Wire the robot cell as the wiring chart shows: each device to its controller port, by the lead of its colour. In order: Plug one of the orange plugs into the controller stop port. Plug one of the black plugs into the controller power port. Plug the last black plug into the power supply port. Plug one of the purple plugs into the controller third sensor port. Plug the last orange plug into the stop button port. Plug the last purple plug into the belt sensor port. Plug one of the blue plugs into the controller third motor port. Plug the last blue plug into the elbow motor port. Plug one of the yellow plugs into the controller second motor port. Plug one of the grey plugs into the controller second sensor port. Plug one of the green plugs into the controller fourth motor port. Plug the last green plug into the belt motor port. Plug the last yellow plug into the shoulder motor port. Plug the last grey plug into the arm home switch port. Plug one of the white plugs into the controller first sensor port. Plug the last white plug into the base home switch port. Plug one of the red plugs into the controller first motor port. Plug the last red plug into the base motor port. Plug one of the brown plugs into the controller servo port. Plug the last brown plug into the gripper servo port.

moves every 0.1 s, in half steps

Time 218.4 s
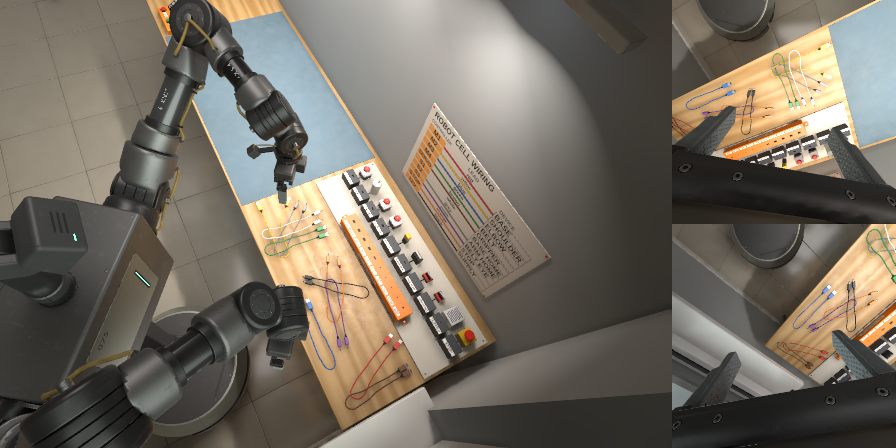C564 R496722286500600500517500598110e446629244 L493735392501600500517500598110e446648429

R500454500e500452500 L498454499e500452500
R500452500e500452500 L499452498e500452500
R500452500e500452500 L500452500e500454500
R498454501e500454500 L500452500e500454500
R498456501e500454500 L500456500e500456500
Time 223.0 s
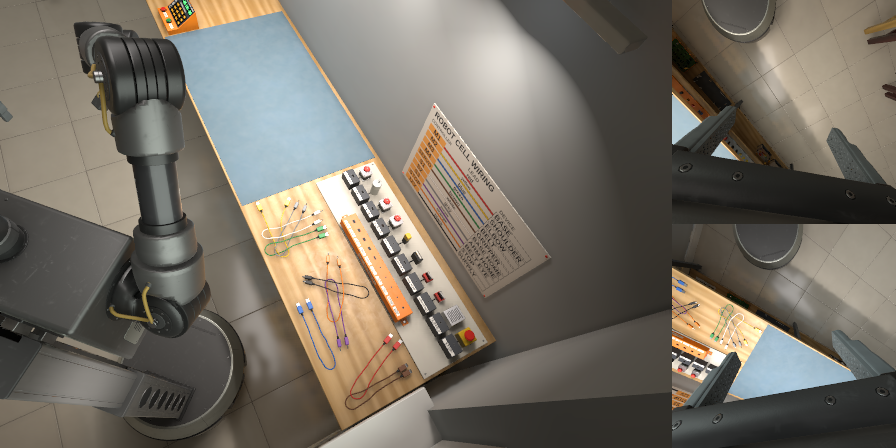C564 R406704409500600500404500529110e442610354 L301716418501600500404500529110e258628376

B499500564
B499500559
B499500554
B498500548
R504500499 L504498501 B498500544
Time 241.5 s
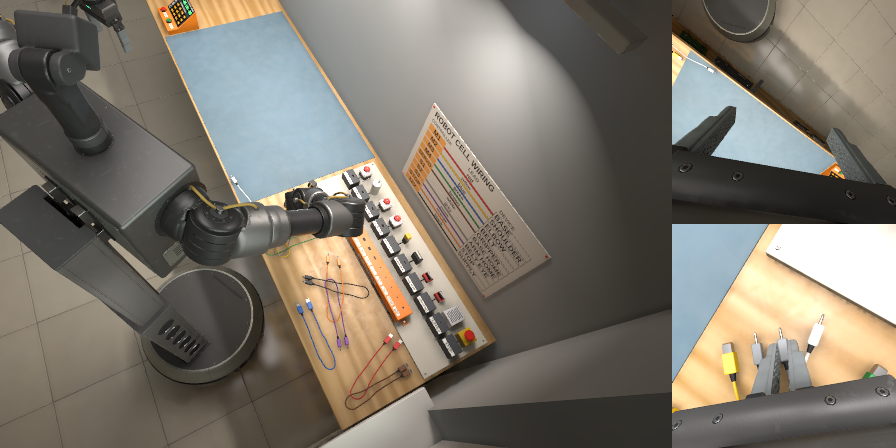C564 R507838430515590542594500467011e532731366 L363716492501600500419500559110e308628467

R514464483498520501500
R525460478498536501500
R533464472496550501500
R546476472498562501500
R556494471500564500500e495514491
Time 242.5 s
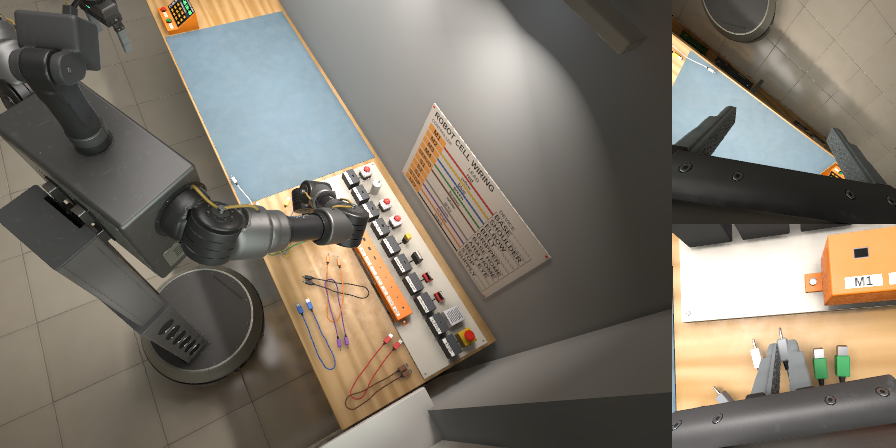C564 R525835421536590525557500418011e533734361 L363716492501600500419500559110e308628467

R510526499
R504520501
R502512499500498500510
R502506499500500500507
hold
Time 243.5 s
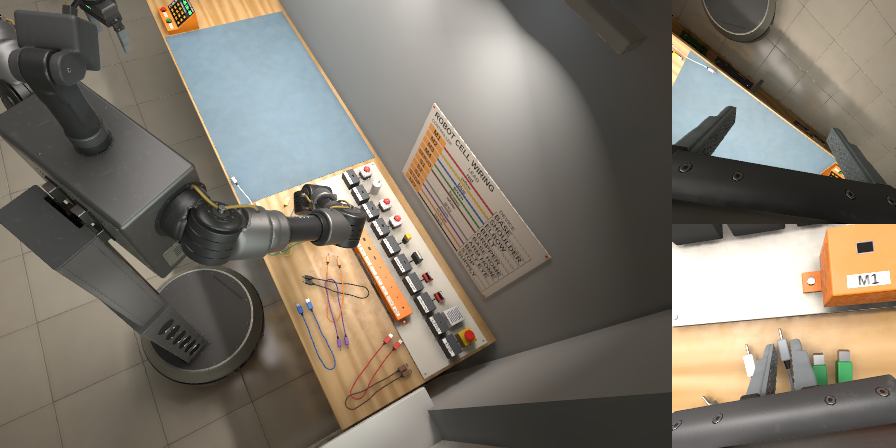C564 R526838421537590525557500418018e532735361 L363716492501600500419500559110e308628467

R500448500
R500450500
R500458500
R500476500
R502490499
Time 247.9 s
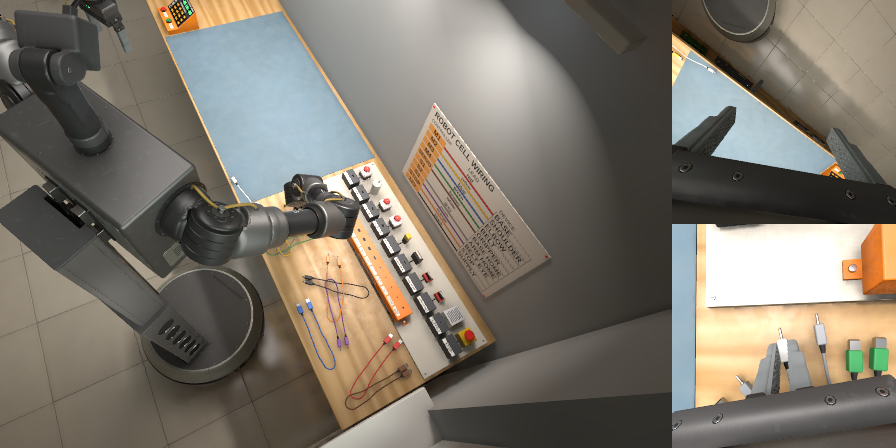C564 R517837429535590527561500421011e528736368 L363716492501600500419500559110e308628467

R468436513499472502500
R450434529499452502500
R436444544498440501500
R436482560500440500500e493472542
R444526566502448499500
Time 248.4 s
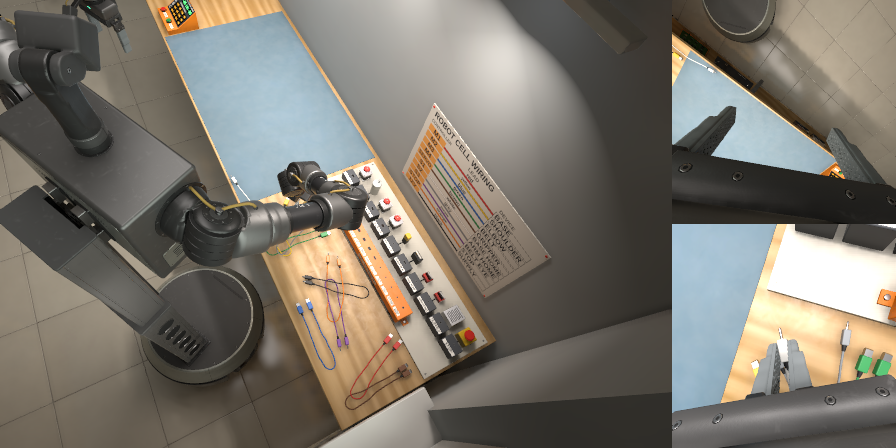C564 R505823437522590537586500449011e531727372 L363716491501600500419500559110e308628467

R463560559502464499500
R477568544502480499500
R489564528
R496552516
R498538507
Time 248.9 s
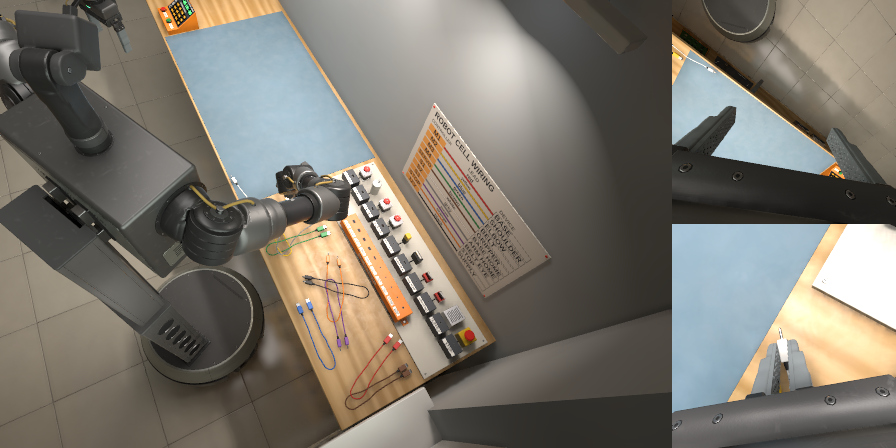C564 R500837447516590541593500464011e522734380 L363716492501600500419500559110e308628467

R501524502500500500510
R498512501500500500507
hold
hold
R502498499
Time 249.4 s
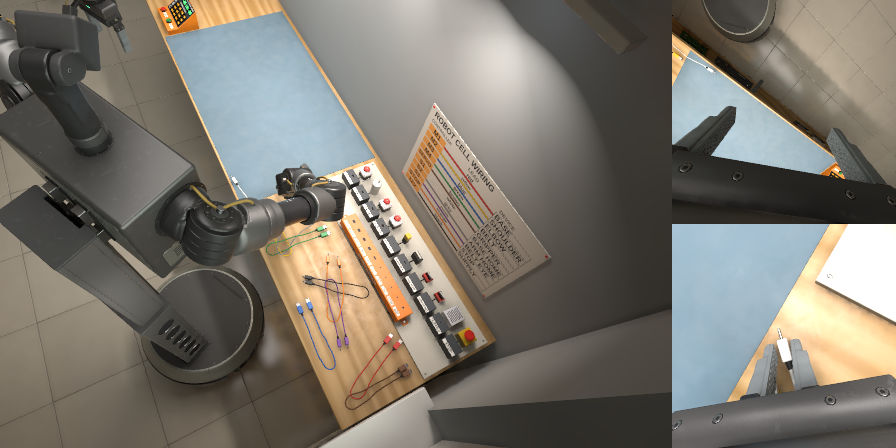C564 R499840447516590541593500464018e520736380 L363716492501600500419500559110e308628467

R502488499
R502476499
R500458500
R500448500
R500448500
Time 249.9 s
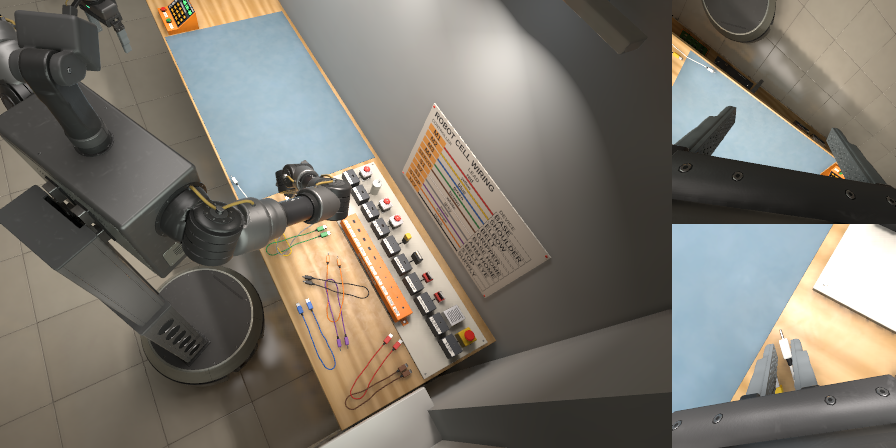C564 R500835447516590541593500464018e523732379 L363716492501600500419500559110e308628467

R500458500
R498476501
R500490500
hold
hold
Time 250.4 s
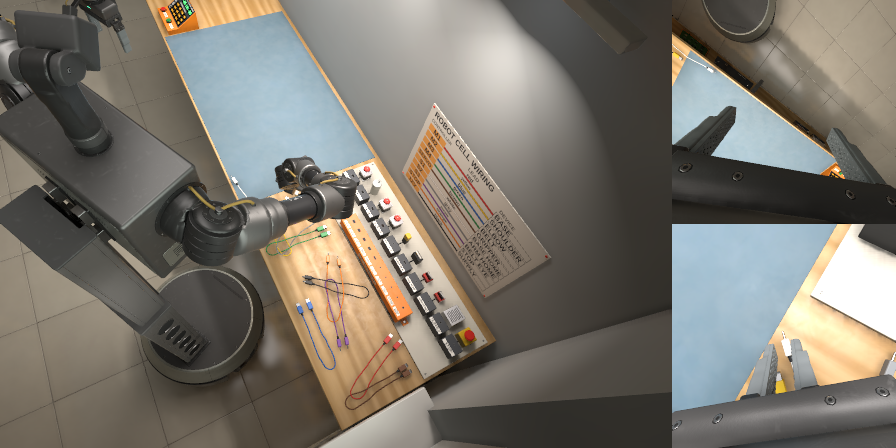C564 R500828447516590541593500464018e526729379 L363716492501600500419500559110e308628467

R502488499500500500522
R503474497
R509458487502498501500
R514452471505494503500
R525462451509488502500e556464442
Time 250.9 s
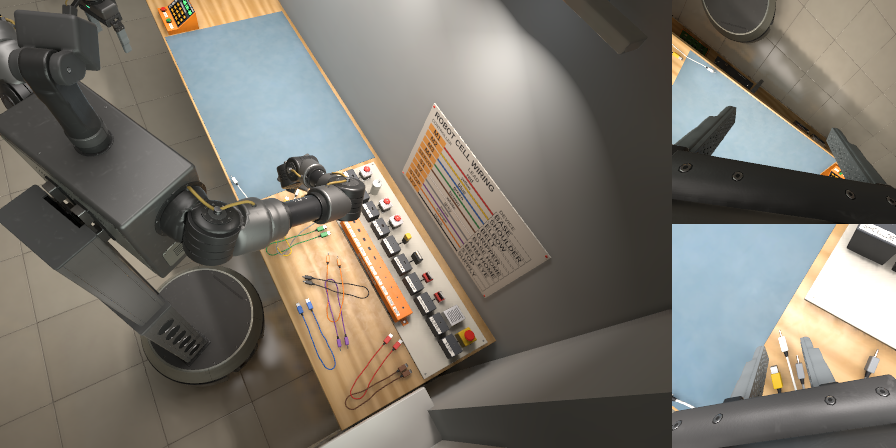C564 R502820444514589543594501466040e530725376 L363716492501600500419500559110e308628467

R537476433513484500500
R548490409517478501500
R558492393520476503500
R567494378521474502500
R569492373523474502500
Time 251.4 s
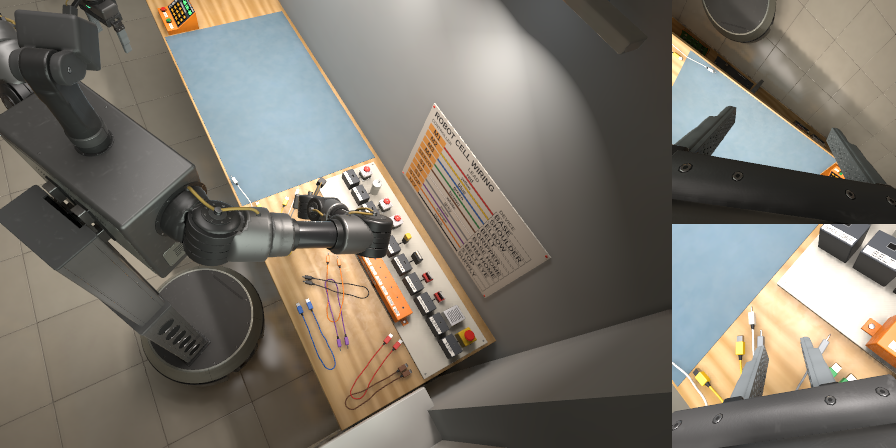C564 R514817421504582557599506484040e545719348 L363716492501600500419500559110e308628467

R572494369525474499500e522486319
R572492369527474498500e508482327
R572492369528474496500
R573492370528476496500
R565494381526478497500
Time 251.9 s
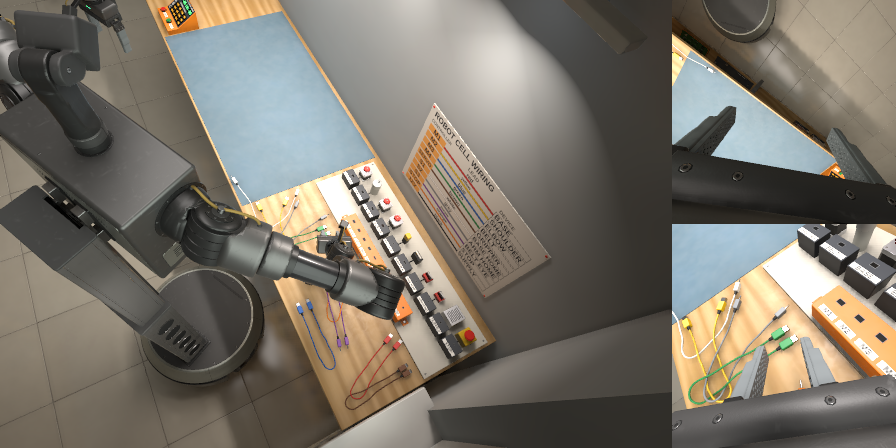C564 R531815390493569572600504506040e547714310 L363716491501600500419500559110e308628467

R558498393524480495500
R549512411520484496500
R538530431516488497500
R524552455510492499500
R513562473
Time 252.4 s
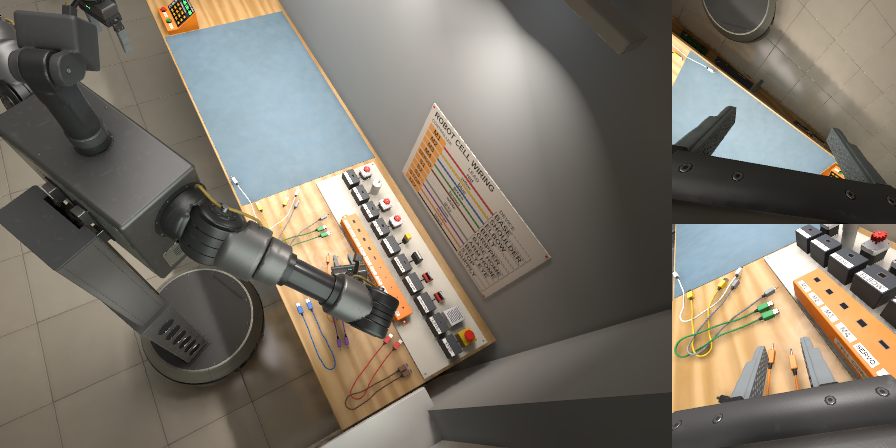C564 R541821372486559579598501517040e544717300 L363716491501600500419500559110e308628467

R505554490
R501538498
R500518500
hold
hold
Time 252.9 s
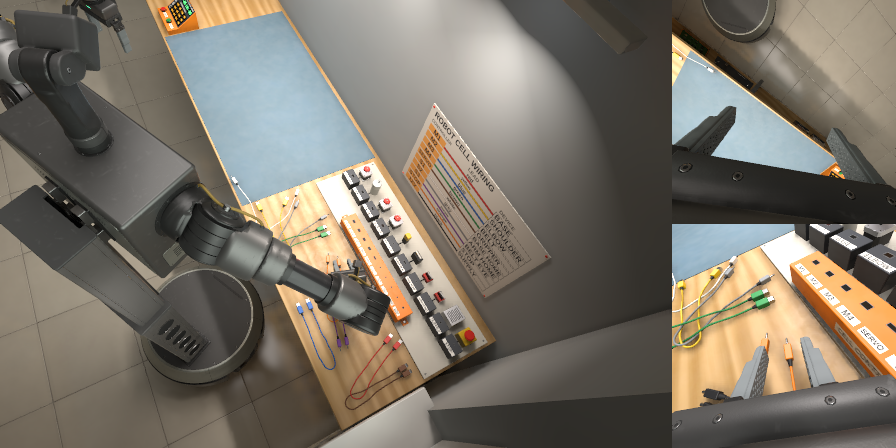C564 R541828371486559580599501517040e541725303 L363716491501600500419500559110e308628467

R500500500
hold
R499504504502500499483
R498510509
R498520513
R499530517499502498500
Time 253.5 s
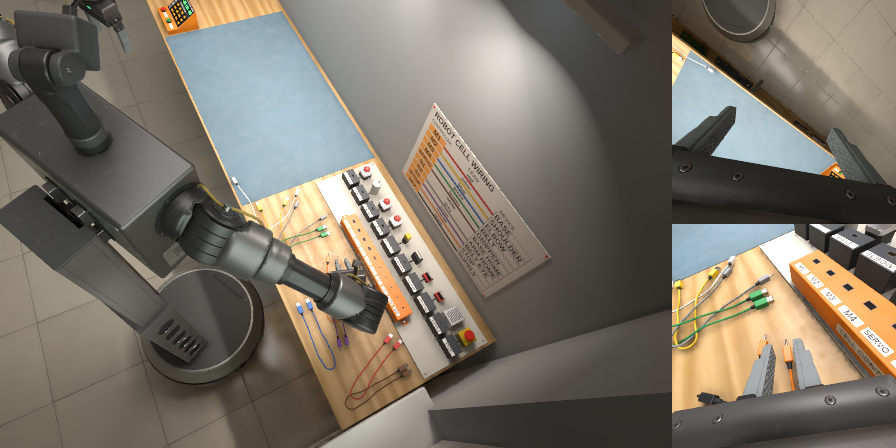C564 R541830373486558580599500517023e540727304 L363716491501600500419500559110e308628467

R497538518
R498540515
R496536509
R498528507
R499518502
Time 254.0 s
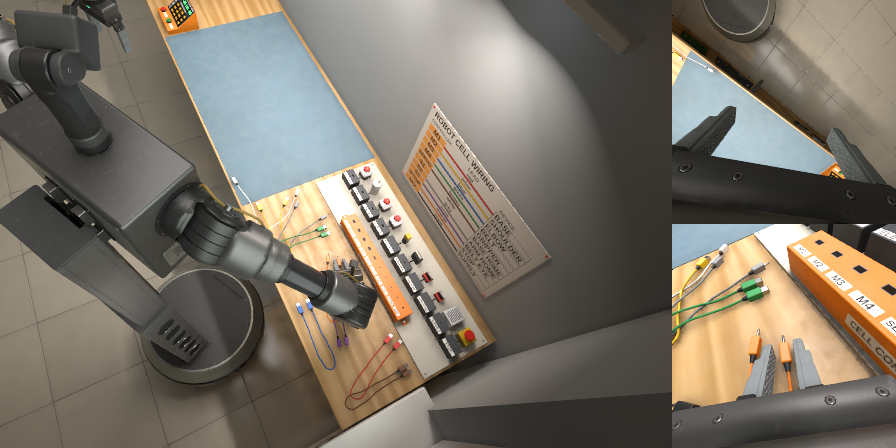C564 R540838376487558580599500516023e536736309 L363716491501600500419500559110e308628467

R501508502
hold
hold
R499500498500500500477
hold
hold
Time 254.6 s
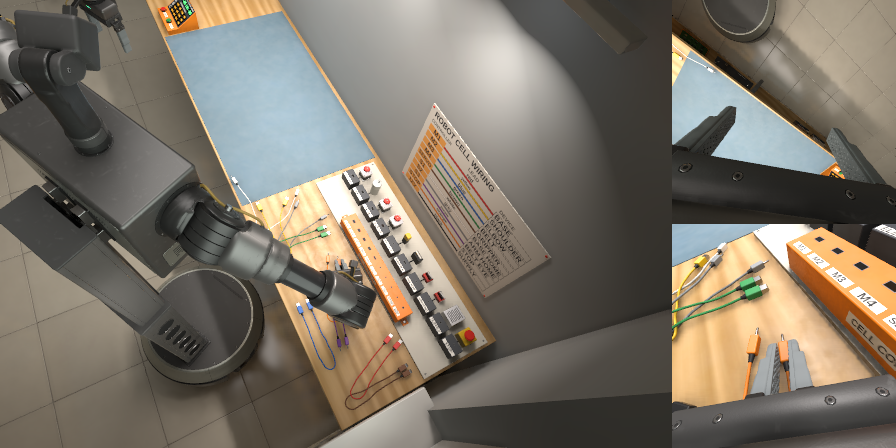C564 R540839376487558580599499516011e536737309 L363716491501600500419500559110e308628467

hold
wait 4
R500484500
R500464500
R504428499
R504402499495500497500
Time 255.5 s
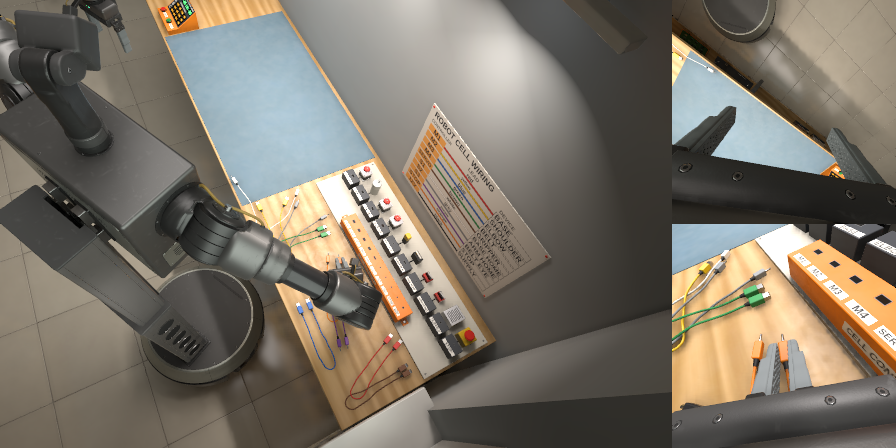C564 R541833376487559580599499516011e539730307 L363716491501600500419500559110e308628467

R512398492481498493500
R518414484466496485500
R530440475448490478500
R539462464433486472500
R552470456426480469500e516436506
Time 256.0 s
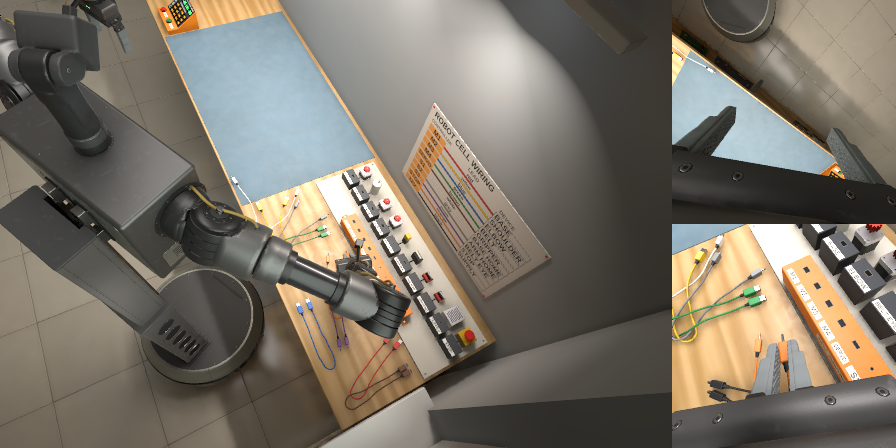C564 R546815372494581558597491522011e547704299 L363716491501600500419500559110e308628467

R562468449428478469500e517452522
R568464449437474470500
R571460450447472474500
R571458450453472476500
R570458453456474477500
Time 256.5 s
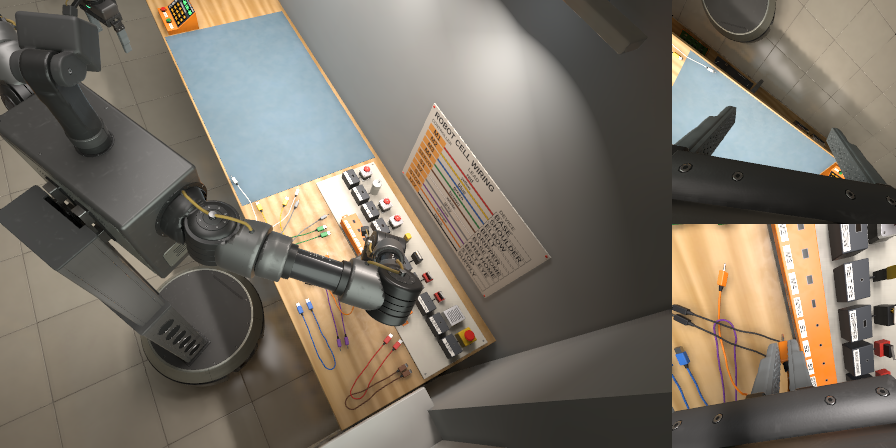C564 R561806360508599515587486547011e550695304 L363716492501600500419500559110e308628466

R566462456455474476500
R564466456450474473500
R568470455445476470500
R576474453441478469500e511506588
R580488454444484471500e506522592
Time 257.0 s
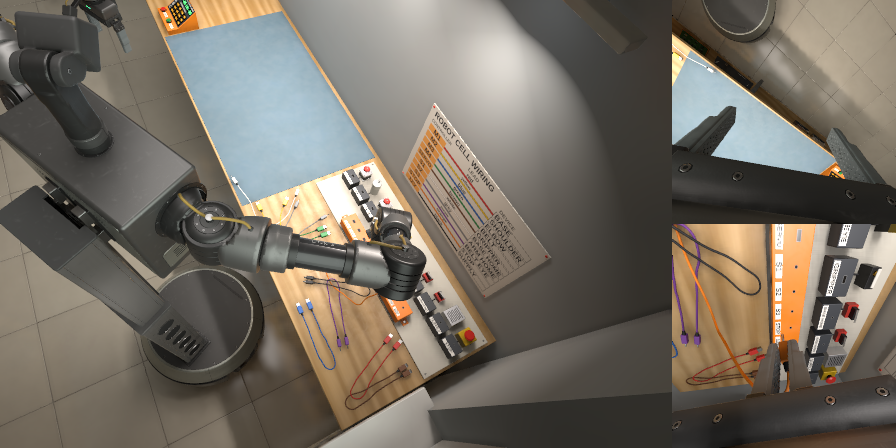C564 R575799350527595484574490567011e553692318 L363716491501600500419500559110e308628467

R577508457453490474500
R559542466468494482500
R538570479483496490500
R516590491493498496500
R505592496
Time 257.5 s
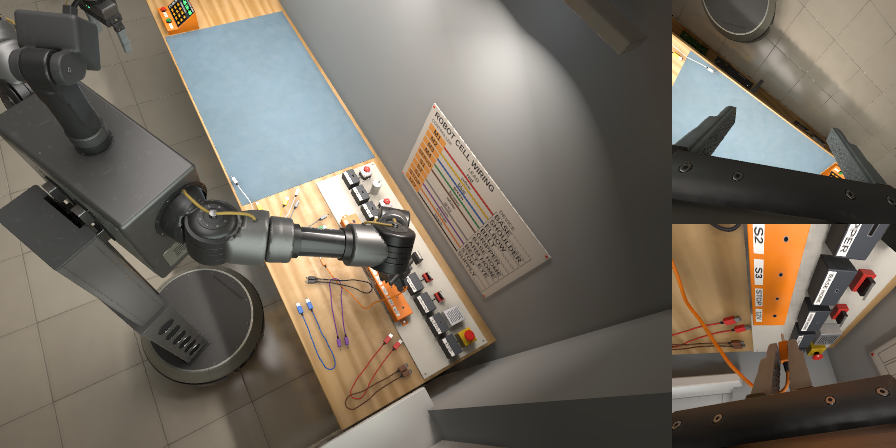C564 R589809342542581460568500573011e552704333 L363716491501600500419500559110e308628467

R498574501
R498548501
R499524502
hold
hold
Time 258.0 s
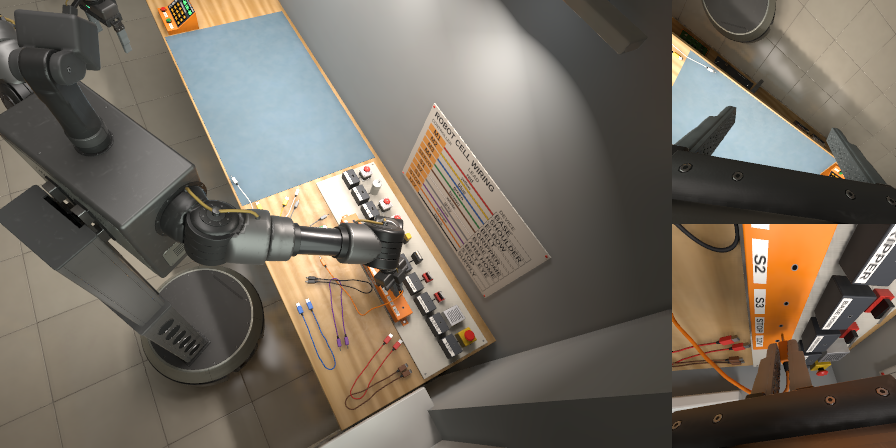C564 R589820342542581460568500573011e549712338 L363716491501600500419500559110e308628467

R500500500
hold
R500502500
R500508500
R500514500499500498500
R500516500
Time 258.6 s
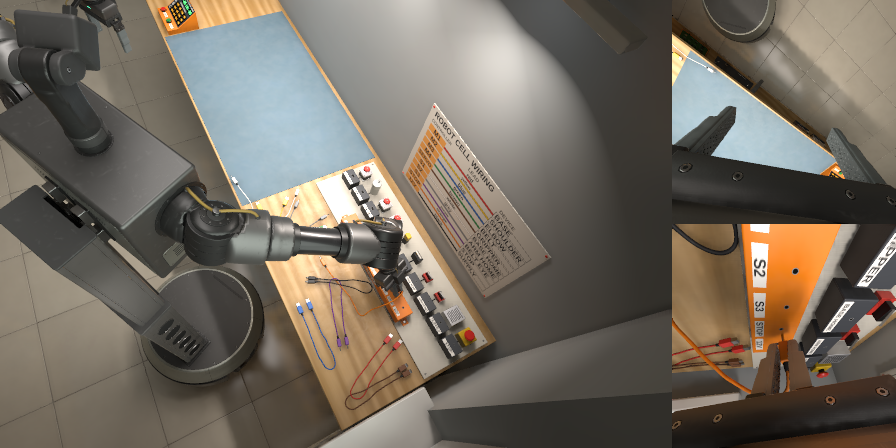C564 R589822342543581460568500573011e549713338 L363716491501600500419500559110e308628467

R500516500
R500514500
R500510500
hold
hold
hold
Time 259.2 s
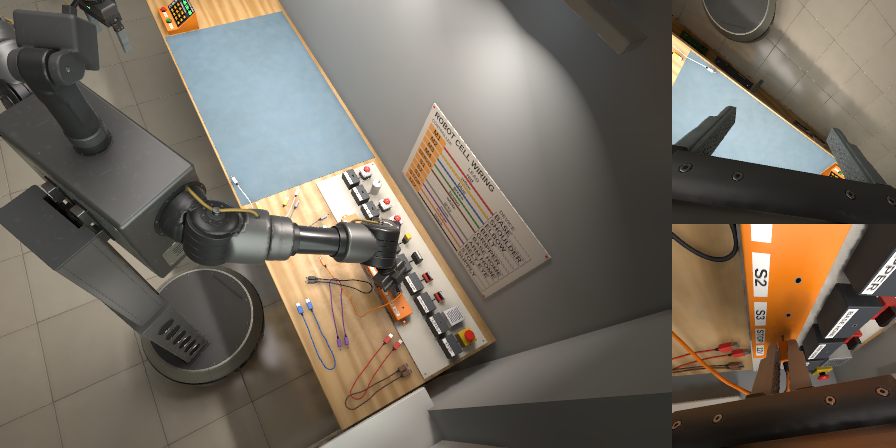C564 R589824342543581460568500573011e548715340 L363716491501600500419500559110e308628467

R502514499
R500524500
R500530500
R500530500
hold
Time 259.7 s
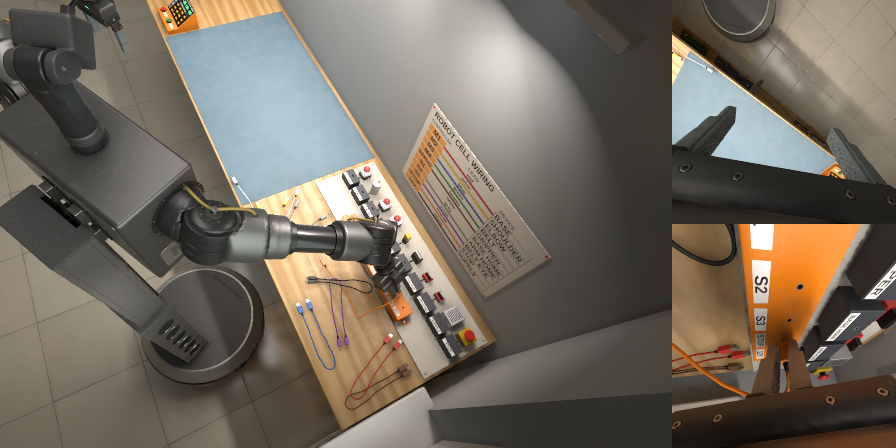C564 R589826342545579459569499573011e547718342 L362717492501600500419501559110e308628467

hold
R502520499
R502512499
R502508499
R500506500
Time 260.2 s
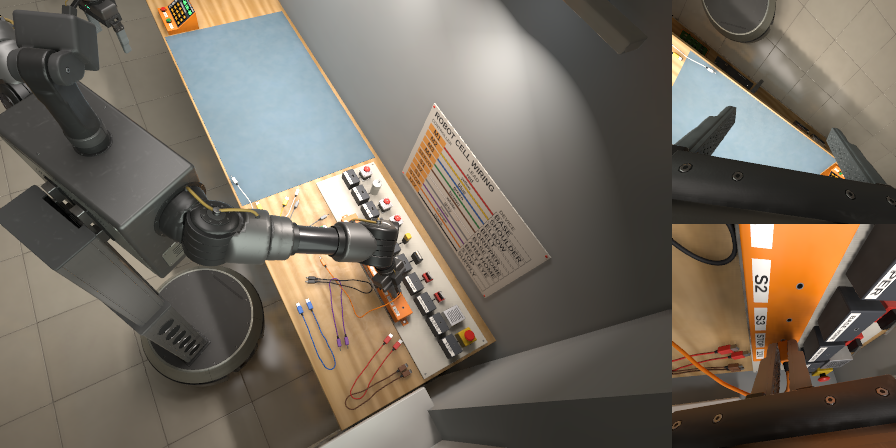C564 R589826342544580459568500573011e547717341 L363716491501600500419500559110e308628467

R500504500
hold
hold
hold
R500514500
R500522500
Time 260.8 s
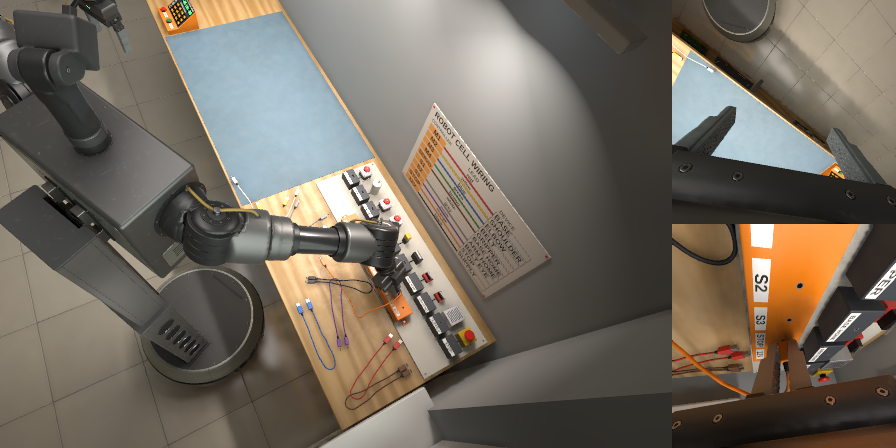C564 R589826342543581460569500573011e547717341 L363716491501600500419500559110e308628467

R500526500504500505500
R502528499507500508500
R502530499510500514500
R502526499510500512500
R500520500503500503500
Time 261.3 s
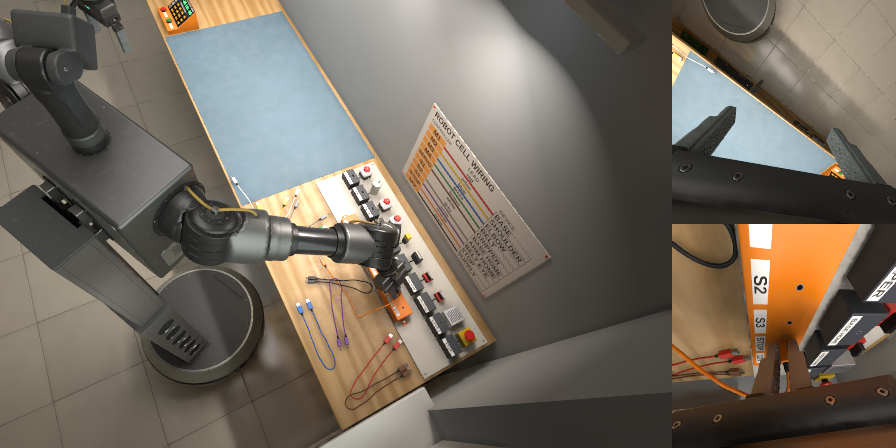C564 R589827342541583462569500572011e547717339 L362716491501600500419501559110e308628467

R498520501494498495500
R498520501489498491500
R498520501491500492500
R500522500498500501500
R500522500507500508500
